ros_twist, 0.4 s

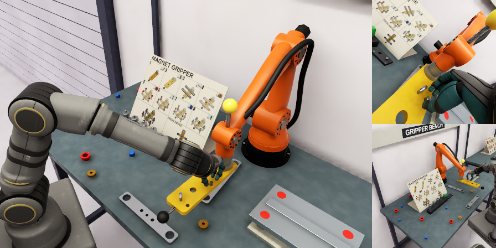R 513 -143 163, 9 5 -99, 96 27 10, 22, tips 12 19 105, 18 54 106, 3 53 106. Base. Camera 146 -597 782, 42 68 -60, 86 -52 1

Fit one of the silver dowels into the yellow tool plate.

twist: {linear: {x: -0.001, y: -0.001, z: 0.022}, angular: {x: -0.08, y: 0.14, z: 0.00}}
gripper: {position: 0.016}
thumb: {thumb_x: 0.000, thumb_y: 0.004, thumb_z: -0.001}
index: {index_x: 0.000, index_y: 0.000, index_z: 0.000}
middle: {middle_x: 0.000, middle_y: 0.000, middle_z: -0.003}
cmd_vel: {linear: {x: 0.000, y: 0.000}, angular: {z: 0.000}}
